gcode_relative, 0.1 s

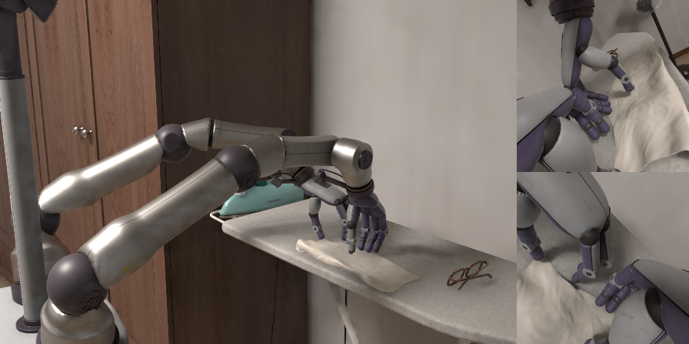R 699 -165 903, -21 -9 -97, 90 37 -23, 45, tips 17 21 137, 25 82 138, 5 83 138, -15 83 134. L 695 -64 903, 9 -15 -98, -52 84 -17, 50, tips 16 -18 137, 26 -85 138, 5 -85 138, -15 -85 134. Camera -211 -1342 1488, 46 85 -26, 88 -48 -1

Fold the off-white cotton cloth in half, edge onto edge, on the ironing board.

T1 G91 G1 X0.0 Y0.0 Z0.0 A0.0 B0.0 C0.0 S50.5
T2 G91 G1 X-0.1 Y-0.1 Z-0.9 A0.0 B0.0 C0.0 S50.1
